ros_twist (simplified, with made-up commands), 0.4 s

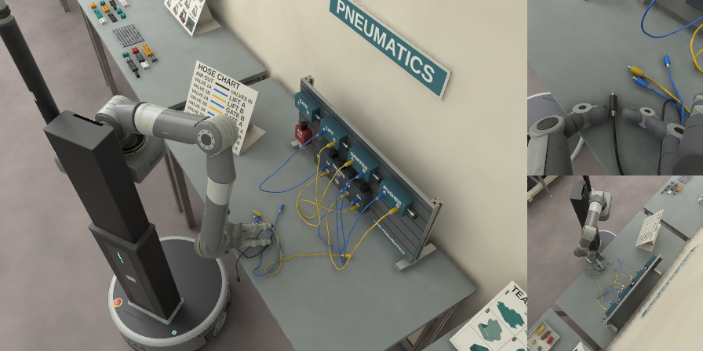R 114 -390 10, 73 5 -68, 20 -97 14, 21, tips 0 -23 156, 30 125 157, 0 21 160, -30 128 154. Base. Camera -719 -961 1515, 57 31 -76, 46 -89 -2

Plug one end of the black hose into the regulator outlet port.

twist: {linear: {x: 0.001, y: 0.000, z: 0.000}, angular: {x: 0.00, y: 0.00, z: 0.00}}
gripper: {position: 0.023}
thumb: {thumb_x: 0.000, thumb_y: -0.001, thumb_z: 0.003}
index: {index_x: 0.000, index_y: 0.000, index_z: 0.000}
middle: {middle_x: 0.000, middle_y: 0.000, middle_z: 0.000}
ring: {ring_x: 0.000, ring_y: -0.005, ring_z: 0.005}
cmd_vel: {linear: {x: 0.000, y: 0.000}, angular: {z: 0.000}}
